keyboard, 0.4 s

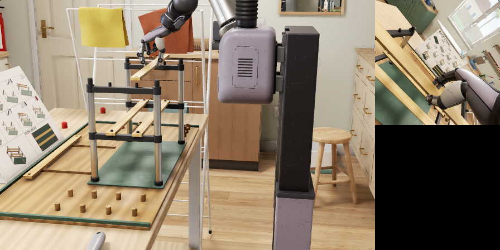R -103 237 1494, 0 100 0, -99 0 16, 22, tips 13 23 105, 20 57 105, 5 57 105, -8 37 47. Base. Camera 556, 0 27 96, 100 0 0

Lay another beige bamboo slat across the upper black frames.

> f11 w1 x15
